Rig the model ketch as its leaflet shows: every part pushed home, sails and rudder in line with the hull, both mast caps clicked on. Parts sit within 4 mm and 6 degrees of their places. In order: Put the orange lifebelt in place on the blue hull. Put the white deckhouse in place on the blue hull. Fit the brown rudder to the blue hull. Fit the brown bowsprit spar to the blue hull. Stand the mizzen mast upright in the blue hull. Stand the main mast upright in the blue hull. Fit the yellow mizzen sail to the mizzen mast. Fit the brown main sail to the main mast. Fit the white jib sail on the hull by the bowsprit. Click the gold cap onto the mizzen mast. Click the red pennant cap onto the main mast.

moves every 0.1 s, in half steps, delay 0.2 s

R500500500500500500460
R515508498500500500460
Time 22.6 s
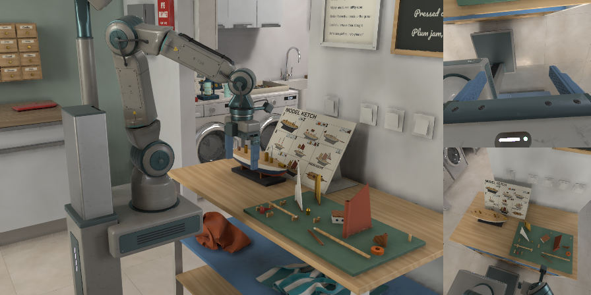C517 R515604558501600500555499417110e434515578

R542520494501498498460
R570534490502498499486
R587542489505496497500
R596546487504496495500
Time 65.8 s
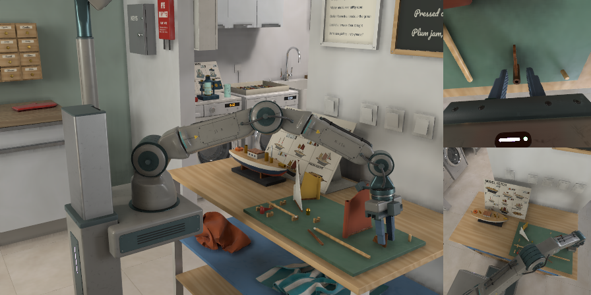C517 R621662548512598482583500556032e535576585

hold
hold
hold
hold
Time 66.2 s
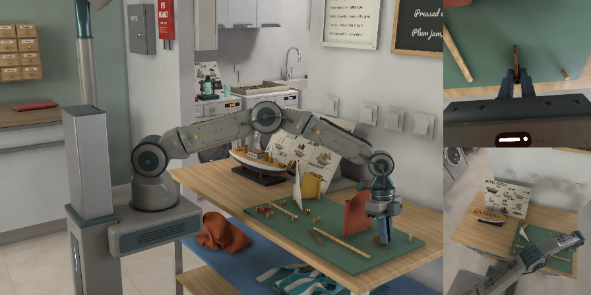C517 R621662548512598482583500556011e535577585

hold
R500468500
R500434500
R499400502
R499390502e483460507
R499382502
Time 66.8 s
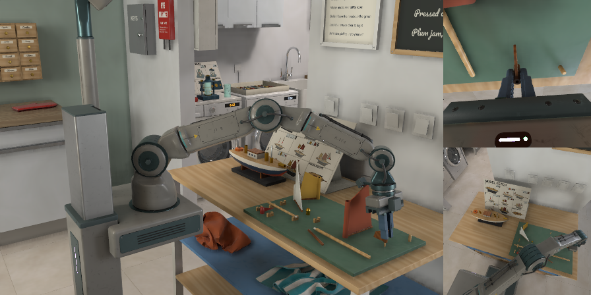C517 R621654548512598482583500556011e533571585

R496382507
R487384517
R477390528
R461404551
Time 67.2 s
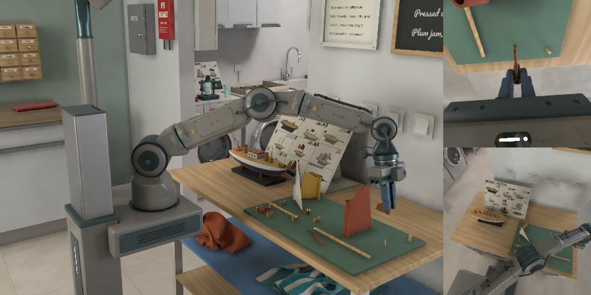C517 R621633549512598482583500556011e530565585

R446424567
R435450583498498501500
R430474592
R427496595e431434562
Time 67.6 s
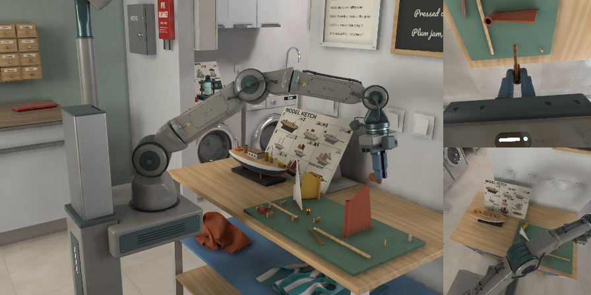C517 R612612560512598482583500556011e518547594

R427508595e432442557
R425512594e433450548
R428512593e435456541
R426514592
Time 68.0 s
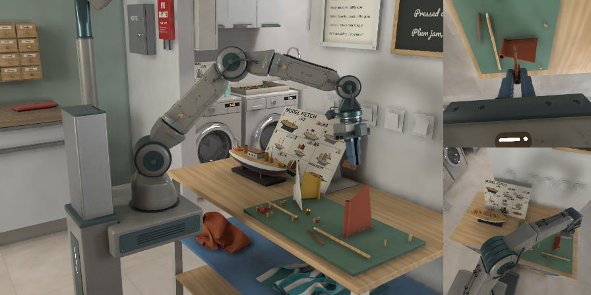C517 R598612579512598482582500557011e504534606

R428512593
R427512595
R427512595
R426514592
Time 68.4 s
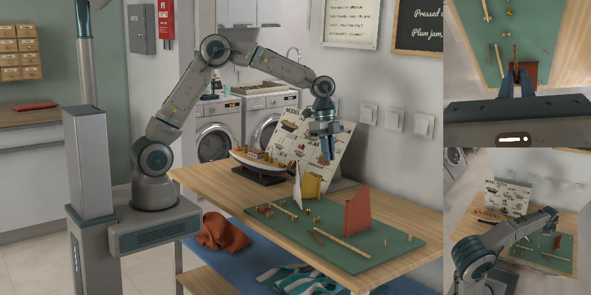C517 R585614596512598482582500557011e494528611

R428514593
R428512593499498502500
R429512595e457490524
R432512598
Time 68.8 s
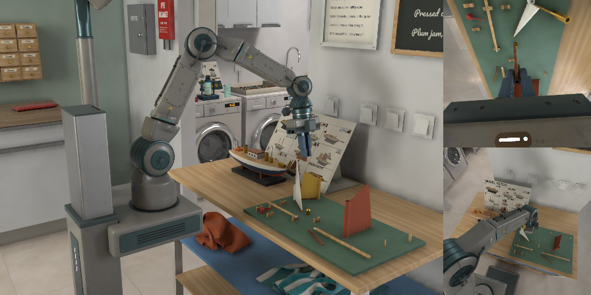C517 R571617615513598482582500557011e483523615

R436514600
R440514601
R444514602500500500500
R445514604
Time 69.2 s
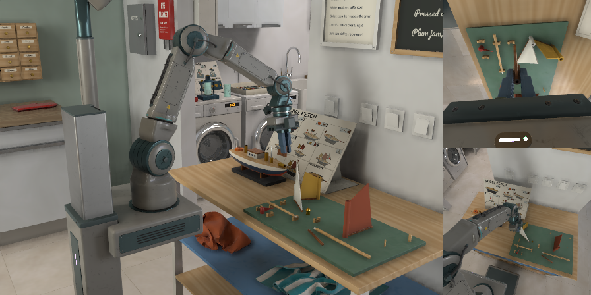C517 R557619635512598482582500557011e475522620

R448512608
R452512609
R456514610e491520556
R458514611500500500500
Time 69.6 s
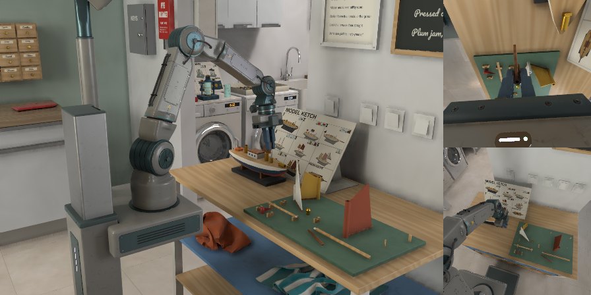C517 R546622656512598482582500557011e472523626

R460514611
R460514609
R460514609
R458514611
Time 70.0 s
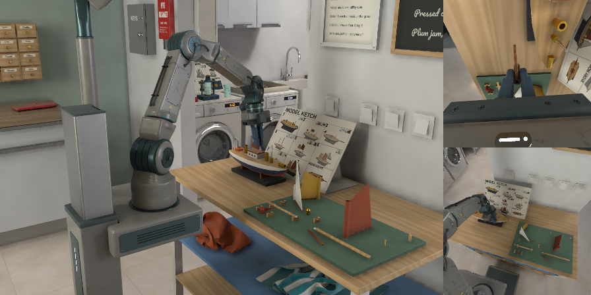C517 R537625682512598482582500557011e470529640

R460514611
R460514611
R460512609
R460514611e492562567
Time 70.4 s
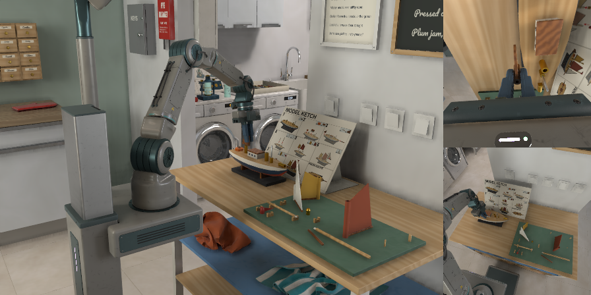C517 R528628704512598482582500557011e470538653

R460516609
R460522609
R462526605500500500500
R468534591
